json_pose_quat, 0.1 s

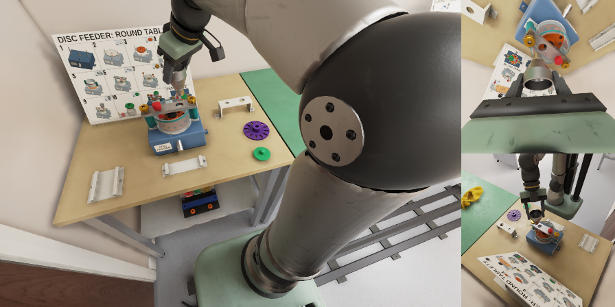R 504 136 236, 36 35 -87, -70 71 -1, 57. Base. Camera 4 128 485, 59 -18 -79, -29 -96 0
{"arm": {"position": [0.504, 0.136, 0.236], "rotation": [0.241, -0.365, 0.894, 0.095], "gripper": 0.057}, "base": [0.000, 0.000, 0.000]}

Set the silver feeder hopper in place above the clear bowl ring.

{"arm": {"position": [0.495, 0.147, 0.225], "rotation": [0.241, -0.366, 0.894, 0.096], "gripper": 0.047}}
